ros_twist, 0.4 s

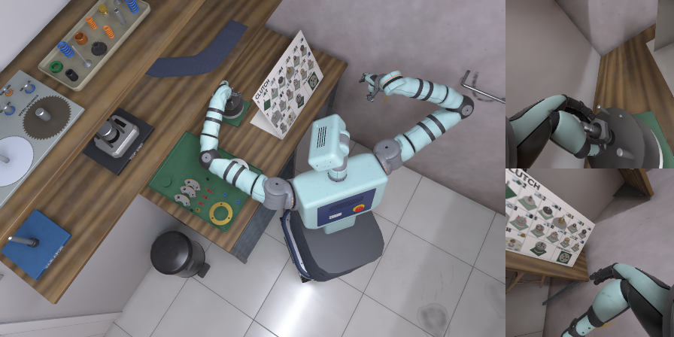R 395 -267 1095, 0 0 -100, 100 0 0, 81, tips 13 -10 103, 18 89 104, 3 89 105. L 676 278 958, 1 0 -100, -98 18 -1, 33, tips 13 -17 104, 20 -62 106, 5 -62 105. Base. Camera -250 330 2351, 35 -3 -93, -31 -95 -8

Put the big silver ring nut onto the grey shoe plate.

right_twist: {linear: {x: 0.000, y: 0.000, z: 0.000}, angular: {x: 0.00, y: 0.00, z: 0.00}}
right_gripper: {position: 0.081}
right_thumb: {thumb_x: 0.000, thumb_y: 0.000, thumb_z: 0.000}
right_index: {index_x: 0.000, index_y: 0.000, index_z: 0.000}
right_middle: {middle_x: 0.000, middle_y: 0.000, middle_z: 0.000}
left_twist: {linear: {x: -0.001, y: 0.002, z: -0.035}, angular: {x: 0.00, y: 0.00, z: 0.00}}
left_gripper: {position: 0.018}
left_thumb: {thumb_x: 0.000, thumb_y: 0.000, thumb_z: 0.000}
left_index: {index_x: 0.000, index_y: 0.000, index_z: 0.000}
left_middle: {middle_x: 0.000, middle_y: 0.000, middle_z: 0.000}
cmd_vel: {linear: {x: 0.000, y: 0.000}, angular: {z: 0.000}}
